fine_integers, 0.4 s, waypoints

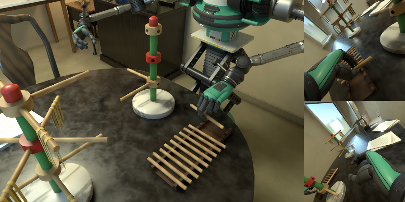R 637 -249 220, -11 96 -27, 99 11 1, 30, tips 15 24 124, 24 69 126, 6 69 125, -10 40 67, -21 39 59. L 470 309 79, 25 -1 -97, -97 7 -25, 7, tips 15 -36 124, 23 -59 125, 6 -58 125, -9 -40 59, -21 -40 53. Base. Camera 1019 674 627, -50 -61 -61, -78 63 0
63736,-24908,22047,-13080,-14757,-10032,3034,1466,2388,12444,2375,6943,12557,625,6903,12548,-974,4020,6653,-2091,3867,5943,47029,30904,7912,-20188,21591,-2716,712,1514,-3614,12421,2316,-5860,12490,582,-5792,12497,-946,-4037,5851,-2123,-4036,5321,0,0,0

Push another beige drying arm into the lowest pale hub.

63782,-24918,22002,-13086,-14756,-10027,2989,1459,2399,12444,2368,6887,12578,624,6920,12554,-981,4023,6658,-2129,3925,5924,44186,21006,12880,-15157,26154,-2821,0,1600,-4767,12057,2241,-5374,12322,555,-5225,12235,-1045,-4191,5650,-2122,-4147,5152,-14,8,2
